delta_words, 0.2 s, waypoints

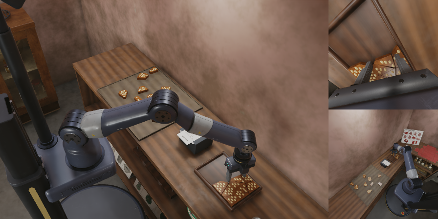R 301 1088 726, 0 100 -1, 95 0 31, 62. Base. Camera 1130, 0 69 72, 100 0 0

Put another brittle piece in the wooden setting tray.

R up 8 near 1 tipaway 0 B500500500
